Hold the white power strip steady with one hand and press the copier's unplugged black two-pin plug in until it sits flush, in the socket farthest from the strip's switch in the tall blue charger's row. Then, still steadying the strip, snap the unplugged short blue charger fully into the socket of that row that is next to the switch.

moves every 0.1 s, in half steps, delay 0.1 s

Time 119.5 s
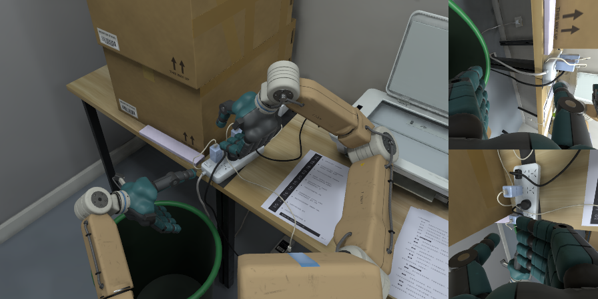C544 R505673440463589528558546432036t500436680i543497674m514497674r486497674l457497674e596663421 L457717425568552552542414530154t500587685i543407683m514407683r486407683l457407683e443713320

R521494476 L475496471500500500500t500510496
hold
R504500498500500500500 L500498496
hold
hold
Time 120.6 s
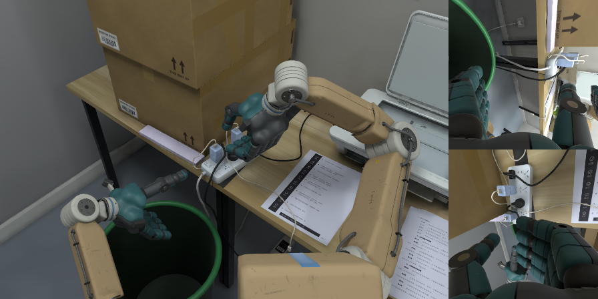C544 R507673437464589527559544432036t500436680i543497674m514497674r486497674l457497674e600658417 L453717422568552552542414530156t500596681i543407683m514407683r486407683l457407683e441714318

done
